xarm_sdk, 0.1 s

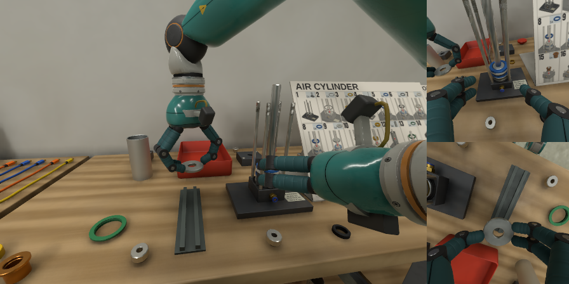R 519 -18 87, 0 0 -100, -40 92 0, 40, tips 0 -29 130, 12 28 131, -12 28 131. L 415 -175 106, 88 2 -47, -9 -98 -20, 74, tips 0 46 145, 12 -45 147, -12 -45 147. Base. Head -9 17. Camera 201 -14 239, 94 -14 -30, -15 -99 0
right.set_servo_cartesian([518.9, -17.6, 86.7, -179.9, -0.2, -156.5])
right.set_gripper_position(268)
right.move_thumb(0.0, -29.0, 129.9)
right.move_index(11.5, 28.1, 130.7)
right.move_middle(-11.5, 27.8, 130.7)
left.set_servo_cartesian([415.3, -175.3, 105.7, -157.3, -59.5, -24.8])
left.set_gripper_position(496)
left.move_thumb(0.0, 46.0, 145.4)
left.move_index(11.5, -44.6, 146.5)
left.move_middle(-11.5, -44.8, 146.8)
base.move(0.0, 0.0, 0.0)
head.move(-8.7, 17.2)

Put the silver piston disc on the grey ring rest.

right.set_servo_cartesian([520.8, -11.8, 64.7, -180.0, 0.0, -156.4])
right.set_gripper_position(168)
right.move_thumb(0.0, -24.6, 128.4)
right.move_index(11.5, 25.6, 130.0)
right.move_middle(-11.5, 25.0, 129.5)
left.set_servo_cartesian([415.3, -175.2, 105.9, -157.3, -59.6, -24.9])
left.set_gripper_position(498)
left.move_thumb(0.0, 46.3, 145.4)
left.move_index(11.5, -45.0, 146.5)
left.move_middle(-11.5, -44.5, 146.8)
base.move(0.0, 0.2, 0.0)
